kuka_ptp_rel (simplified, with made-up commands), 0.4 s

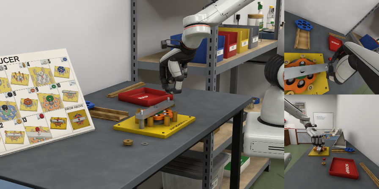R joints -23 -13 136 -64 65 85, 460 29 92, 2 -1 -100, 61 -79 2, 6, tips 24 47 155, 25 84 156, 9 64 89, -15 60 80, -31 59 73. Torso joints 450. Base. Camera 159 1693 501, 23 -94 -24, -97 -24 0

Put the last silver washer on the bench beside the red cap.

PTP_REL {A1 7.83, A2 2.25, A3 1.85, A4 -0.34, A5 0.35, A6 6.43}
GRIP(0.0)
